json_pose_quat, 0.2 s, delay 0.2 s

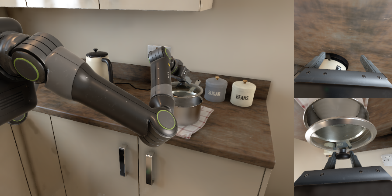R 595 -485 173, 74 -28 -61, 36 93 0, 40. L 535 107 73, 43 -20 -88, 9 98 -18, 110. Camera -306 -691 500, 84 35 -41, 39 -92 0
{"right": {"position": [0.595, -0.485, 0.173], "rotation": [0.433, 0.166, 0.883, -0.079], "gripper": 0.040}, "left": {"position": [0.535, 0.107, 0.073], "rotation": [0.225, 0.023, 0.969, -0.098], "gripper": 0.110}}

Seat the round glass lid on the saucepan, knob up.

{"right": {"position": [0.586, -0.490, 0.154], "rotation": [0.431, 0.173, 0.882, -0.083], "gripper": 0.030}, "left": {"position": [0.536, 0.108, 0.073]}}
